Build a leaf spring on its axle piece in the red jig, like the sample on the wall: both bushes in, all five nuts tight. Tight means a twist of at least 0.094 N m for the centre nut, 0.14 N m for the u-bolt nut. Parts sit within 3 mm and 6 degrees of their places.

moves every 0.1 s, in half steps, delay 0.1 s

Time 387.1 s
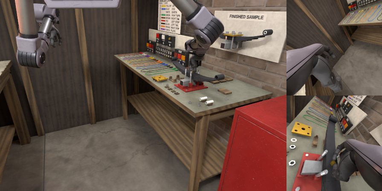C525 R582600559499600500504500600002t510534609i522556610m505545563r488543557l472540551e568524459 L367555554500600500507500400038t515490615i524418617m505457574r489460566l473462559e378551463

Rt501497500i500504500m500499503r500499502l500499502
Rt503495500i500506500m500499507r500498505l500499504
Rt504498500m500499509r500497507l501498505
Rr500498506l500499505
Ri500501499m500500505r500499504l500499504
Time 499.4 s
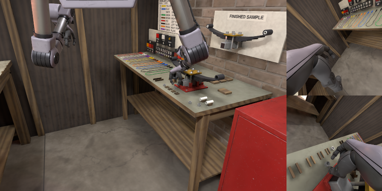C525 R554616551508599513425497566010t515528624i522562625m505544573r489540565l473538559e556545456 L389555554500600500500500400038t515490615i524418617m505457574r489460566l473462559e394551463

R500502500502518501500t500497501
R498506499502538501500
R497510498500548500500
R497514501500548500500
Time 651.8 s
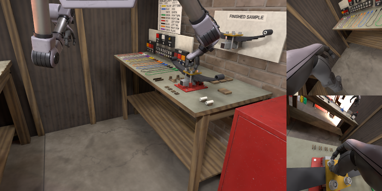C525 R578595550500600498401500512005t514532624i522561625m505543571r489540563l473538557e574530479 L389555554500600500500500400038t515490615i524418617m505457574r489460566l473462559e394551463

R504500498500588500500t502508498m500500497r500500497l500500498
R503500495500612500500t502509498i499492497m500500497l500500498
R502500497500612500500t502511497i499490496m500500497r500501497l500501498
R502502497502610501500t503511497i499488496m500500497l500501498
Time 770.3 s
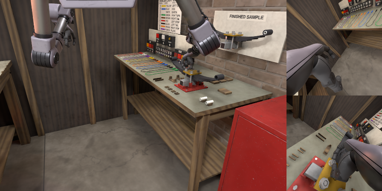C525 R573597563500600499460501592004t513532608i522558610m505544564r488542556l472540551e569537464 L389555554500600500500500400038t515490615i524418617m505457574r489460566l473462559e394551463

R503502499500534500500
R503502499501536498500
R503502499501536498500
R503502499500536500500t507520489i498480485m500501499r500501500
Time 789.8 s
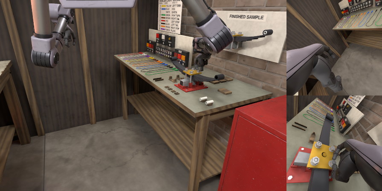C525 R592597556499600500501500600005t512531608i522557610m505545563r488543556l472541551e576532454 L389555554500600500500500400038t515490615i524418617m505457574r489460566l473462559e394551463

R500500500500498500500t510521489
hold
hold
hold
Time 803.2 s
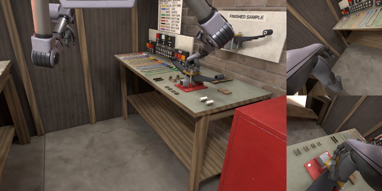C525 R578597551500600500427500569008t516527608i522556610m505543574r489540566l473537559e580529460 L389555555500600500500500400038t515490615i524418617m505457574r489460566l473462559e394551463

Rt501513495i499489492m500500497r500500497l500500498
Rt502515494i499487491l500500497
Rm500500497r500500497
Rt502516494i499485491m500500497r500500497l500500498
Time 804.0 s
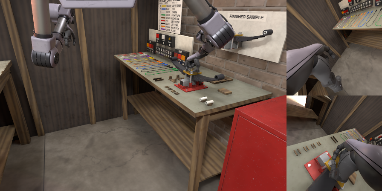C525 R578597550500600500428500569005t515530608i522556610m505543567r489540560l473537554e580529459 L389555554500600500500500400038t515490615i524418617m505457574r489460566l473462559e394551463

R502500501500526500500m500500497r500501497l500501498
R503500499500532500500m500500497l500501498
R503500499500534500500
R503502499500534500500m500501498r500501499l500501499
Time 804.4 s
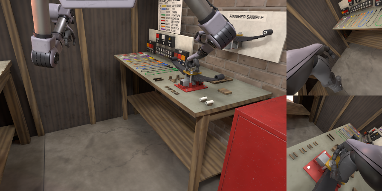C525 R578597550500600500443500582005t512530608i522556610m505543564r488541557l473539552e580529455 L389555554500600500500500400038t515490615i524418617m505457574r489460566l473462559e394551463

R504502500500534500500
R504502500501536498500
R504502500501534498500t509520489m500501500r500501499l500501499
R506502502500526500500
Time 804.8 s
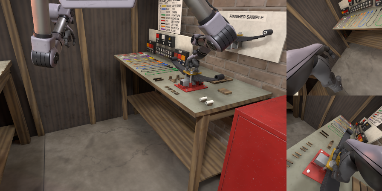C525 R578597550500600500464500593005t509531608i522556610m505545563r488542556l472539551e578530450 L389555554500600500500500400038t515490615i524418617m505457574r489460566l473462559e394551463

R507502500500518500500
R507502500500514500500
R502498501500500500500t513520489
hold
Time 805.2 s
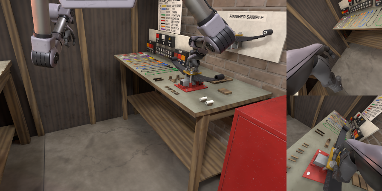C525 R578597550500600499471500596005t508531608i522556610m505545563r488543555l472540551e577531449 L389555554500600500500500400038t515490615i524418617m505457574r489460566l473462559e394551463

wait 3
Rt510519491i499482486
Rt506509497i499491495
Rt500499500i500500501
Ri500501500
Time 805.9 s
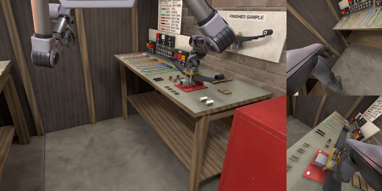C525 R578597550500600499470500595005t508531608i522556611m505545563r488543555l472540551e577531449 L389555554500600500500500400038t515490615i524418617m505457574r489460566l473462559e394551463

R503500499t500499500
Rt500498500i500502499
Rt500497500i500503500
Rt501495500i501507500m500499502r500499502l500499501
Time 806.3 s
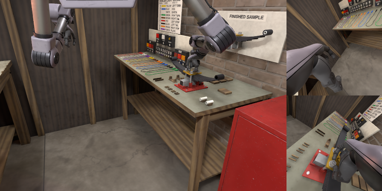C525 R578597550500600500470500595007t508530608i522558611m505545563r488543555l472540551e577531449 L389555554500600500500500400038t515490615i524418617m505457574r489460566l473462559e394551463

Rt504496500i501508499m500499505r500499505l500499504
Rt506498500m500498507r500497506l501497505
Rt505501500i500502499m500499507r500498506l501498506
Rt504502500m500500506r500499505l500499505
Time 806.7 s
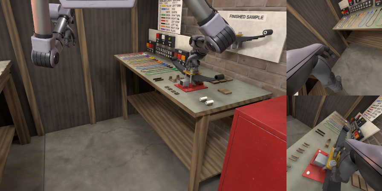C525 R578597550500600500470500595014t512526608i523566610m505543569r489540561l473538555e577531449 L389555554500600500500500400038t515490615i524418617m505457574r489460566l473462559e394551463

Rr500500504
Rm500500503
Rr500500502l500500501
Rm500500501
R500488500
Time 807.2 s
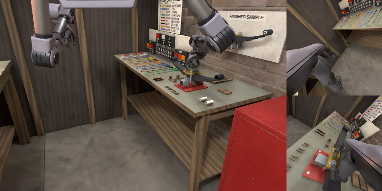C525 R578597550500600500470500595012t515528608i523565609m505543574r489540566l473537559e577531449 L389555554500600500500500400038t515490615i524418617m505457574r489460566l473462559e394551463

R500470500
R500460500
R497462501
R497478501
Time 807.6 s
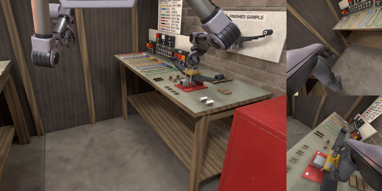C525 R578591550500600500470500595012t515528608i523565609m505543574r489540566l473537559e581528448 L389555554500600500500500400038t515490615i524418617m505457574r489460566l473462559e394551463

R498490499
R500498500
hold
hold
hold
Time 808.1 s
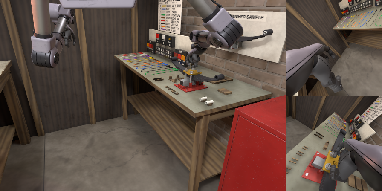C525 R578589550500600500470500595012t515528608i523565609m505543574r489540566l473537559e582526448 L389555554500600500500500400038t515490615i524418617m505457574r489460566l473462559e394551463

Ri500500501
Rt500496506i500506508
Rt499484514i501519515
Rt500471515i503532514
Rt500469509i502529507
Rt501475502i502520500
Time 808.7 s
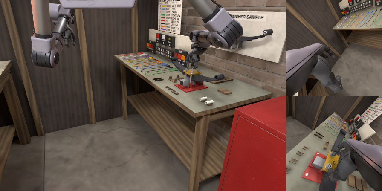C525 R578589550500600500470500595046t515507623i525591626m505543574r489540566l473537559e582526448 L389555554500600500500500400038t515490615i524418617m505457574r489460566l473462559e394551463

hold
Rt500494499
hold
hold
R503466499
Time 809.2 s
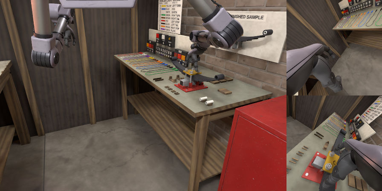C525 R578589550500600500470500595071t515488623i526604625m505543574r489540566l473537559e582526448 L389555554500600500500500400038t515490615i524418617m505457574r489460566l473462559e394551463

R504436500
R504424500
R498440499
R497464498
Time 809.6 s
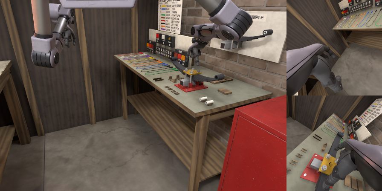C525 R578577550500600500470500595071t515488623i526604625m505543574r489540566l473537560e593512447 L389555555500600500500500400038t515490615i524418617m505457574r489460566l473462559e394551463

R500488500
R499498502
hold
B499499499
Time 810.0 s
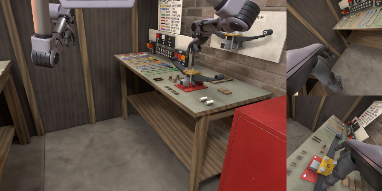C525 R578574550500600500470500595071t515488623i526604625m505543574r489540566l473537560e594510448 L389555554500600500500500400038t515490615i524418617m505457574r489460566l473462559e394551463

B494495489
B485487472
B475478454
B469473445
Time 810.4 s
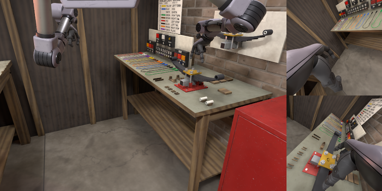C525 R586574541500600500475500597071t515488623i526604625m505543574r489540566l473537560e597510441 L398555555500600500495500400038t515490615i524418617m505457574r489460566l473462559e397551463

B468472444
B474478454
B485487472
hold
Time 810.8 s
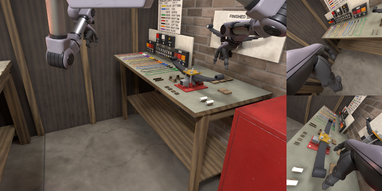C525 R611574508500600500490500600071t515488623i526604625m505543574r489540566l473537560e606510405 L426555550500600500480500402038t515490615i524418617m505457574r489460566l473462559e413551460

hold
hold
hold
hold
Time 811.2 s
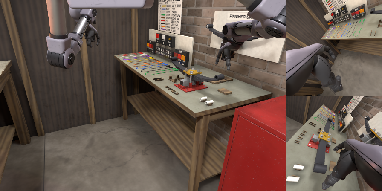C525 R610574508500600500490500600071t515488623i526604625m505543574r489540566l473537560e605510405 L426555551500600500480500402038t515490615i524418617m505457574r489460566l473462559e412551460

hold
R489500491501498498500t500501500i500496501
R478500482501496498500t500504501i500495501
R471502475501496498500t500504501i499493501
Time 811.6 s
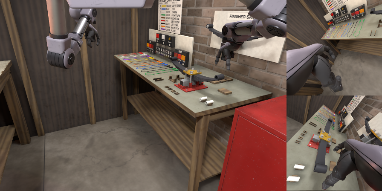C525 R608574507500600500489500599068t515489623i525601625m505543574r489540566l473537560e606508403 L426555551500600500480500402038t515490615i524418617m505457574r489460566l473462559e412551460

R473502476502496497500t500507501i500494500
R474500474500496496500t500507501i500495500
R474498474500494496500t500507500i500495500
R474498474502494497500t500508500i500495500
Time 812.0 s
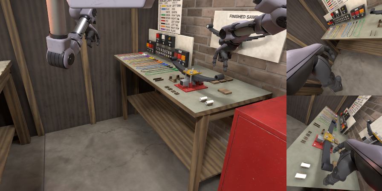C525 R603574501504600501486500599056t515498625i525594626m505543574r489540566l473537560e608501399 L426555551500600500480500402038t515490615i524418617m505457574r489460566l473462559e412551460

R473498476502496497500t500505500i500494500
R473500476501496498500t500506500
R473502476501496498500t500506500i500494500
R472506473502494497500t499508500i499492500
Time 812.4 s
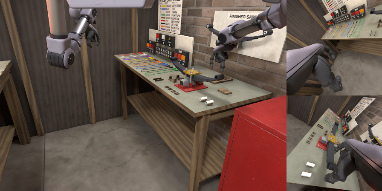C525 R597574496506600502483499598046t515505625i524588626m505543574r489540566l473537560e611494397 L426555551500600500480500402038t515490615i524418617m505457574r489460566l473462559e412551460

R471508475502494497500t500510500i499490500
R473514476t500510500i499490500
R477522476499496497500t500509500i499495500
R477538476500496496500t500508500i500495500
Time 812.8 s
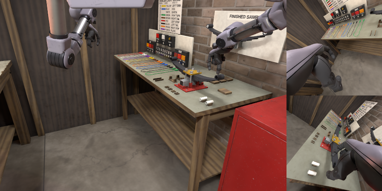C525 R592577491508600504479498598029t515516625i523576626m505543574r489540566l473537560e607498392 L426555551500600500480500402038t515490615i524418617m505457574r489460566l473462559e412551460

R478556479502496497500t500507500i500495500
R484584488t500502500i500495500
R490610496500498500500t500503500i500496500
R494624501t500507499i499492499m500500499r500500499l500500499
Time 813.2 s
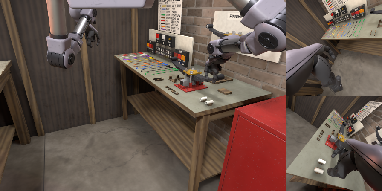C525 R589594488509599505478498597021t515521625i523571626m505543574r489540566l473537560e584523385 L426555551500600500480500402038t515490615i524418617m505457574r489460566l473462559e412551460

R498616499t500501500i500499500m500501500r500501500l500501500
R501588498t499500500m500500501r500501500l500500501
R501558498t500498500i500503500m500500501r500500501l500500501
R502526501i500501500
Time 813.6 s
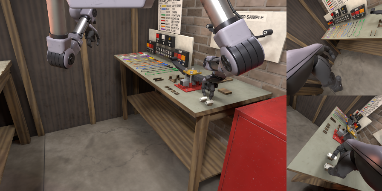C525 R588613489509599505477498597018t515524624i523570626m505544575r489541566l473538560e570536391 L426555551500600500480500402038t515490615i524418617m505457574r489460566l473462559e412551460

Rr500499500
hold
hold
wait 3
R502512501
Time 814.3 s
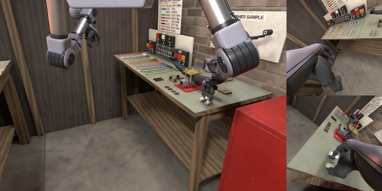C525 R588614488509599504477498597018t515524624i523570625m505544575r489540566l473538560e570536391 L426555551500600500480500402038t515490615i524418617m505457574r489460566l473462559e412551460

R502526501498498499500
R502532501
R502528501
R500518500
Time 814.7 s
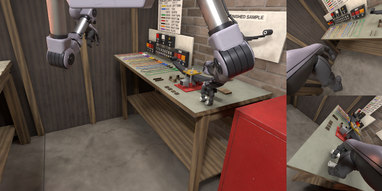C525 R589619489510599504476499597018t515524624i523570625m505544575r489540566l473538560e568538393 L426555551500600500480500402038t515490615i524418617m505457574r489460566l473462559e412551460

hold
hold
Rt500501500i500499500
Rt500504500i500495500
hold
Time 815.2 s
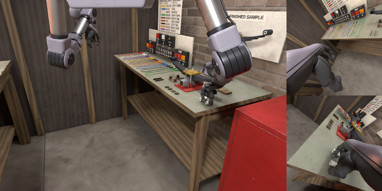C525 R588620489510599504476499597017t515525624i522569626m505544575r489540566l473538560e567539394 L426555551500600500480500402038t515490615i524418617m505457574r489460566l473462559e412551460

Rt500504500i500495500
Rt500504500i500495500
Ri500495500
Rt500503500i500495500
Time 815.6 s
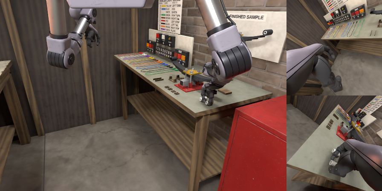C525 R589620489510599504476499597009t515530624i522562626m505544575r489540566l473538560e567539394 L426555551500600500480500402038t515490615i524418617m505457574r489460566l473462559e412551460

Rt500504500i500495500
Rt500499500i500495500
Rt500504499i500495498m500500499l500500499
Rt501511497i499489496m500500497r500500498l500500497
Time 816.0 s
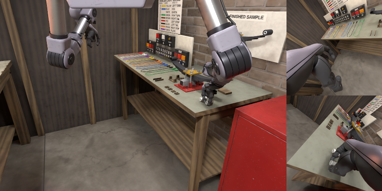C525 R588620489510599504476499597007t515530625i522559626m505544575r489540566l473538560e567539394 L426555551500600500480500402038t515490615i524418617m505457574r489460566l473462559e412551460

Rt502518494i499484492r500500497
Rt502515496i499487495m500500497
Rt501510497i499490496m500500497r500500497l500500498
Rm500500497r500500497l500500498
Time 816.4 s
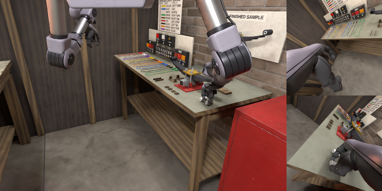C525 R588620489510599504476499597004t515532624i521558625m505544571r489540563l473538557e567539394 L426555551500600500480500402038t515490615i524418617m505457574r489460566l473462559e412551460

R504500500m500500497l500500498
Rm500500497r500500497l500500498
Rt502511497i499489496m500500497l500500498
Rt502514496i499486495m500500497r500501497l500501498
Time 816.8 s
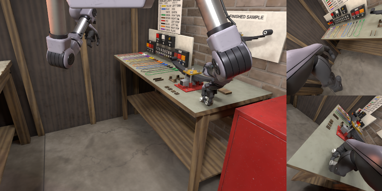C525 R589620489510599504476499597005t515532624i521559625m505544567r489540559l473538554e567539394 L426555551500600500480500402038t515490615i524418617m505457574r489460566l473462559e412551460

Rt502516494i499484493m500500497l500501498
Rt502519494i499482492m500500497r500501498l500501498
R502486504501498498500t502522492i498478490m500501498r500501498
R503462507502494497500t502523491i498477489r500501499l500501499
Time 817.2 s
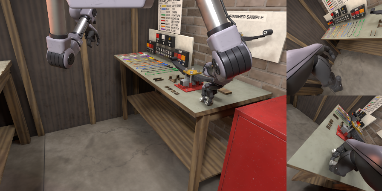C525 R589619489510599504476499597004t515532624i521558625m505544563r488541557l473539552e567539394 L426555551500600500480500402038t515490615i524418617m505457574r489460566l473462559e412551460

R503430514503488495500t503524491i498476489m500501499r500501499
R501404522504480493500t505517495i499483493r500502499l500501499
R500392523504474493500t506510498i499490497l500501499
R498392522504472493500t507513496i499488495
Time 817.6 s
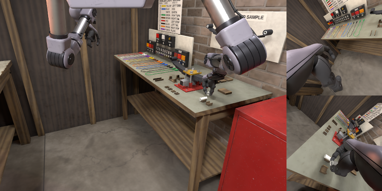C525 R589604492513599508466497594004t512533624i521557625m505545563r488543556l472540551e574534391 L426555551500600500480500402038t515490615i524418617m505457574r489460566l473462559e412551460

R501416517503478495500t506516495i499485494
R508448517502486497500t505518494i499482492
R513476513t504521493i498479491
R509492508t504514496i499486495
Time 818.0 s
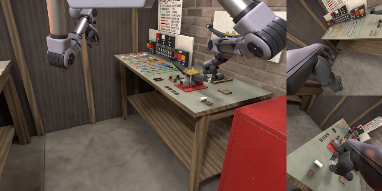C525 R591589496516598512454497588004t514532624i521558625m505545563r488543555l472540550e590522392 L426555551500600500480500402038t515490615i524418617m505457574r489460566l473462559e412551460

R503498502t504510497i499489496
R500498500
hold
Rt503511497
